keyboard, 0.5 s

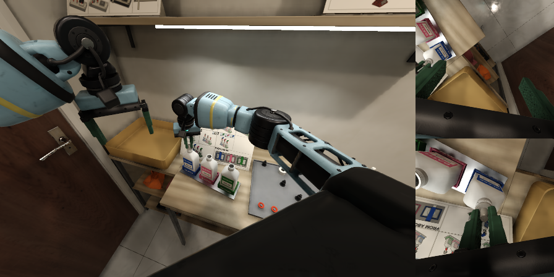R -89 451 483, 1 100 0, -99 0 -16, 12. L -220 235 298, 0 100 0, -93 0 -37, 110. Base. Camera 639, 0 65 76, 100 0 0

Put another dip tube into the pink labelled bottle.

R> r8 z13
